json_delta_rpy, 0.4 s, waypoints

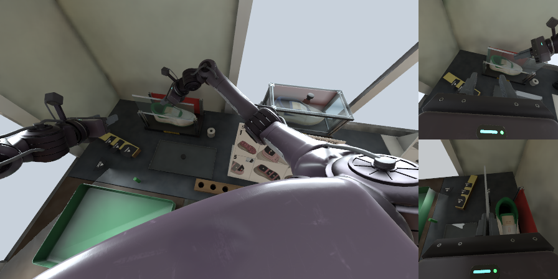R 692 -4 1113, 37 64 -68, 86 -50 0, 4. L 562 196 1224, 77 -28 -57, -35 -94 0, 51. Base. Camera 122 -22 1626, 49 -19 -85, -35 -94 0

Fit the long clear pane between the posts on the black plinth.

{"right": {"position": {"x": 3.4, "y": 4.4, "z": -52.5}, "rotation": {"roll": -1.9, "pitch": 1.3, "yaw": 0.0}, "grip": 0.00}, "left": {"position": {"x": -0.1, "y": -0.2, "z": 0.1}}, "base": {"forward": 0.1, "left": 0.0, "turn_left": 0.0}}
